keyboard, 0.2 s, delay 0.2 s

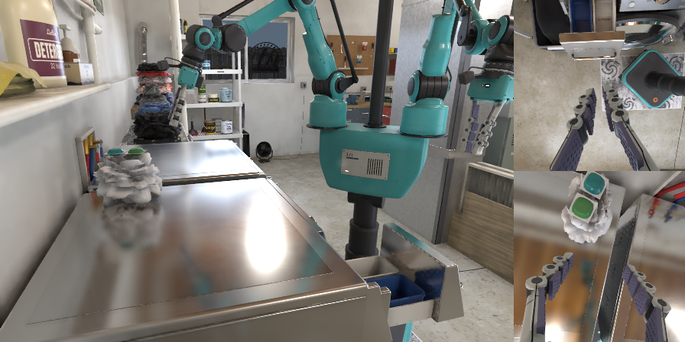R -260 145 1064, -36 93 -6, -28 -5 96, 79. L 512 174 792, -19 98 -7, -43 -2 90, 13. Camera 1385, 0 28 96, 100 0 0

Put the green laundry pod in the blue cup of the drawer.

R> a14 f6 s19 k1 e3 j2 x7 L> d8 f8 s7 k1 e3 j1 x5
